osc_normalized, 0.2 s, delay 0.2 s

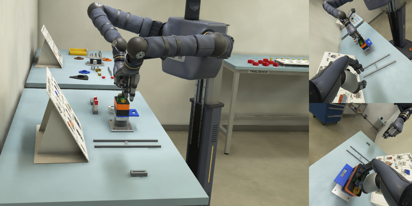R 396 -22 1010, -1 0 -100, 39 92 -1, 9, tips 15 35 124, 24 58 125, 6 60 126, -10 42 56, -22 42 51. L 582 291 1088, 0 0 -100, 34 94 0, 26, tips 14 -26 124, 24 -67 125, 6 -67 125, -10 -40 66, -22 -39 60. Base. Camera 1465 1550 1490, -60 -76 -27, -79 60 8

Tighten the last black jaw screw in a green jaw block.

[0.001, 0.002, 0.001, 0.011, -0.008, -0.627, 1.00, -0.006, -0.002, 0.006, 0.000, 0.000, 0.000, 0.000, 0.000, 0.000, 0.000, 0.000, 0.000, 0.000, 0.000, 0.000, 0.000, 0.000, 0.000, 0.000, 0.000, 0.000, 0.45, 0.000, 0.000, 0.000, 0.000, 0.000, 0.000, 0.000, 0.000, 0.000, 0.000, 0.000, 0.000, 0.000, 0.000, 0.000, 0.000, 0.000, 0.000]
